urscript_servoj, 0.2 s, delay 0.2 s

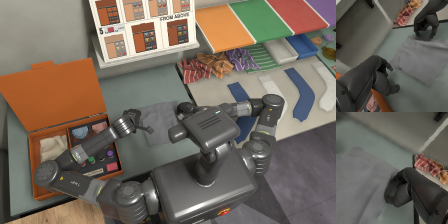R joints 69 52 -88 131 -152 74 -86, 414 -124 828, 4 21 -98, 100 -5 3, 25, tips 15 19 124, 15 74 125, 7 43 74, -10 40 66, -21 40 59. L joints 65 50 -66 133 48 -76 47, 403 111 897, 3 -2 -100, -86 51 -4, 30, tips 15 -15 124, 15 -78 125, 6 -43 74, -10 -40 66, -21 -39 59. Torso joints 251. Base. Camera -114 215 1901, 46 -23 -86, -34 -94 7
servoj([1.2127, 0.8991, -1.5361, 2.2929, -2.6507, 1.2901, -1.5026]) # right
rq_move(189) # right
set_thumb([0.015, 0.019, 0.124]) # right
set_index([0.015, 0.074, 0.125]) # right
set_middle([0.007, 0.043, 0.074]) # right
set_ring([-0.010, 0.040, 0.066]) # right
set_little([-0.021, 0.040, 0.059]) # right
servoj([1.1324, 0.8805, -1.1448, 2.3277, 0.8450, -1.3251, 0.8230]) # left
rq_move(174) # left
set_thumb([0.015, -0.015, 0.124]) # left
set_index([0.015, -0.078, 0.125]) # left
set_middle([0.006, -0.043, 0.074]) # left
set_ring([-0.010, -0.040, 0.066]) # left
set_little([-0.021, -0.039, 0.059]) # left
set_torso([0.251])
set_base([0.000, 0.000, 0.0000])

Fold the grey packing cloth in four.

servoj([1.1918, 0.8935, -1.5469, 2.2770, -2.6810, 1.2752, -1.4977]) # right
set_index([0.016, 0.075, 0.125]) # right
set_middle([0.006, 0.043, 0.074]) # right
set_little([-0.021, 0.040, 0.060]) # right
set_thumb([0.015, -0.014, 0.124]) # left
set_little([-0.022, -0.039, 0.060]) # left
set_base([0.000, 0.000, -0.0001])
